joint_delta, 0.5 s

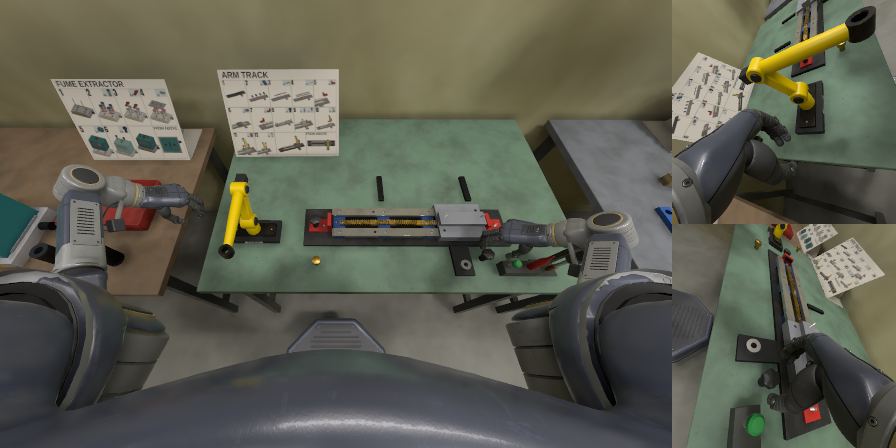R joints 86 43 -60 59 73 -92 -100, 362 -478 81, 0 0 -100, 48 88 0, 56, tips 15 11 124, 24 83 125, 6 82 126, -10 40 66, -21 39 59. L joints 74 47 -58 64 75 -89 -84, 443 428 133, 0 1 -100, -50 86 1, 32, tips 15 -23 125, 23 -70 125, 6 -70 126, -10 -40 66, -21 -39 59. Torso joints 753. Base. Head 0 62. Camera 97 0 745, 47 0 -88, 0 -100 0

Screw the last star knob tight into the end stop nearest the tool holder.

R498496499498498503497500t499500500i500500500m500500500r500500500l500500500 L500500500500500500500501t500500500i500500500m500500500r500500500l500500500 B500500500 E500500
